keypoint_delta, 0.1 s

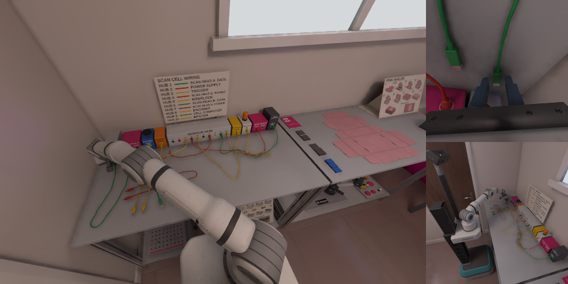R -579 701 558, -27 89 37, -81 0 -58, 28. Base. Camera 727, 0 70 72, 100 0 0

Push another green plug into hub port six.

R500509500
